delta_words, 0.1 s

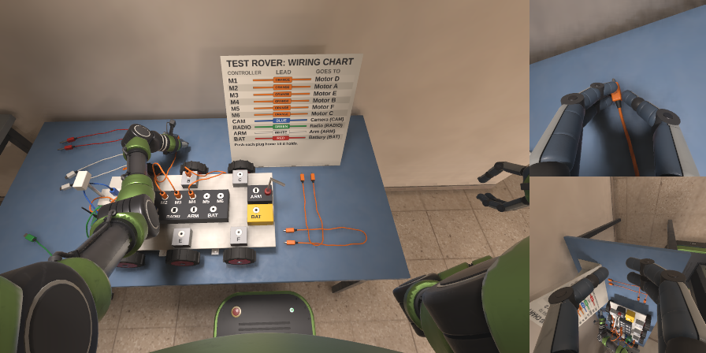R 547 561 289, -20 89 40, 7 42 -90, 24, tips 0 -22 145, 12 20 147, -12 20 146. L -357 827 648, -8 72 69, 94 29 -20, 8, tips 0 14 145, 12 -9 147, -12 -14 147. Base. Head -1 60. Camera 1647, 0 87 50, 100 0 0

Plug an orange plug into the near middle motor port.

R right 0 close 1t500500500i500500500m500500500 L down 1 close 4t500496499i500506499m500504499 B500500500
